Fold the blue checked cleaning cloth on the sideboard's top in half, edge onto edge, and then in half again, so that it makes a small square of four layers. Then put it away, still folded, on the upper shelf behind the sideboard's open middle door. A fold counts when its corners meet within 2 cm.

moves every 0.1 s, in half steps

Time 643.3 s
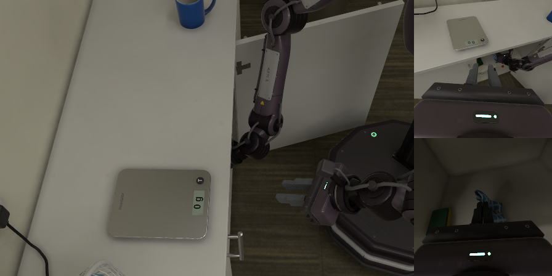C557 R461812425413549502505506600003e531717477 L519723359428559536545500589022e641675311

R503494499537500502500
R502492501537498502500
R502490501537496502500
R501490503538498503500
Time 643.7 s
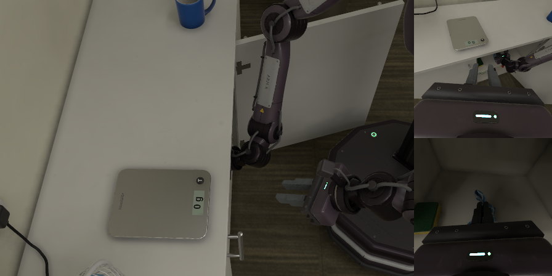C557 R461811425412546514504478598003e530717472 L519723359428559536545500589022e641675311

R502490501538498503500
R502488504537498502500
R503484507538498500500
R502472515537498502500
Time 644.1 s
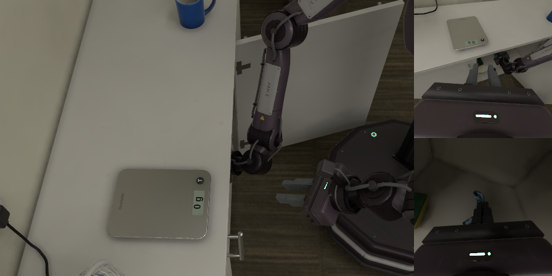C557 R461808426411540525502451587003e530717466 L519723359428559536545500589022e641675311

R501460524537496502500
R500458533538498503500
R502460539536498503500
R503470552522498502500
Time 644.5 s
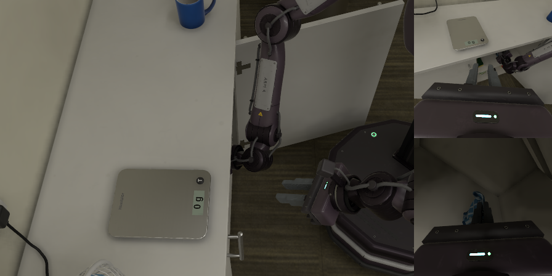C557 R461800433410530532501429570003e525712468 L519723359428559537545500589022e641675311

R503482570511500502500
R502492584
R502496588
R503498589
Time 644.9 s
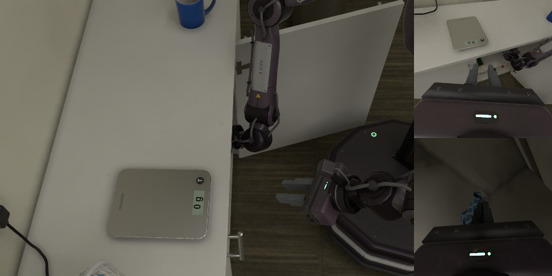C557 R462798450410528533502426567003e522706478 L519723359428559537545500589022e641675311

R504498585
R503498568
R502498546
R502498523
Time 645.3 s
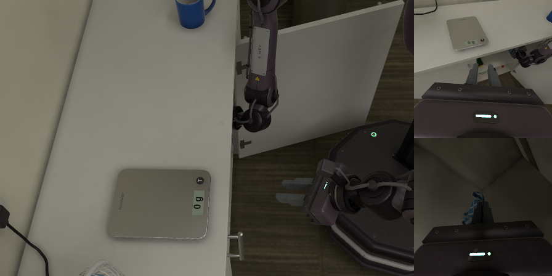C557 R462798465410528533502426567003e521703486 L519723359428559536545500589022e641675311

hold
hold
hold
hold
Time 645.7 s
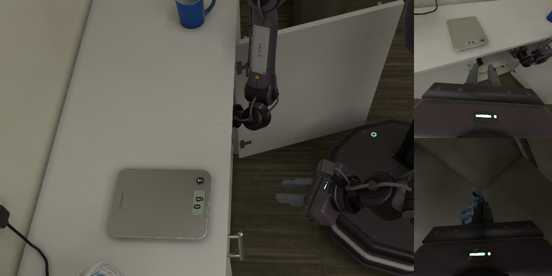C557 R462798466410528533502426567003e521702486 L519723359428559537545500589022e641675311

hold
hold
hold
hold
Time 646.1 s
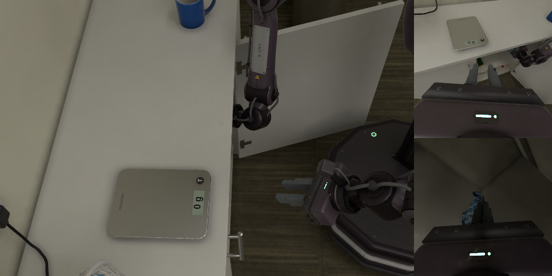C557 R462798466410528533502426567003e521702486 L519723359428559536545500589022e641675311

hold
hold
hold
hold
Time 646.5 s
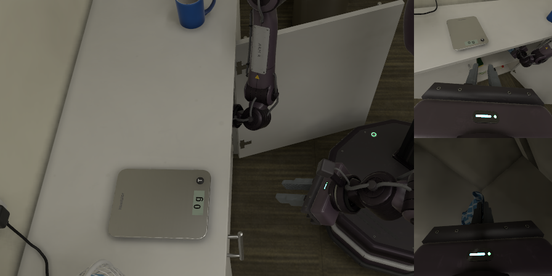C557 R462798466410528533502426567003e521702486 L519723359428559536545500589022e641675311

hold
hold
hold
R501508479503500499500
